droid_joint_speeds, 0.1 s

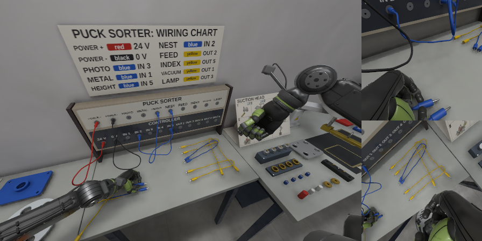R joints 120 90 -95 116 118 -89 106, 352 -298 329, -4 87 -49, 37 -44 -82, 14, tips 17 27 106, 17 67 108, 7 43 74, -10 40 66, -21 40 59. L joints 57 47 -89 103 42 -28 71, 461 66 2, -13 -51 -85, -97 23 0, 0, tips 17 -35 106, 18 -56 109, 7 -44 66, -10 -40 59, -21 -39 53. Torso joints 474. Base. Head -17 36. Camera 106 -27 608, 77 -24 -59, -29 -96 0

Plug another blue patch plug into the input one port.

[0.00, 0.00, 0.00, 0.00, 0.00, 0.00, 0.00, 0.86, 0.000, 0.000, 0.000, 0.000, 0.000, 0.000, 0.000, 0.000, 0.000, 0.000, 0.000, 0.000, 0.000, 0.000, 0.000, 0.13, 0.08, 0.04, 0.19, 0.13, -0.15, 0.00, 1.00, 0.000, 0.000, 0.000, 0.000, 0.000, 0.000, 0.000, 0.000, 0.000, 0.000, 0.000, 0.000, 0.000, 0.000, 0.000, 0.000, 0.000, 0.000, 0.00, 0.00, 0.00]
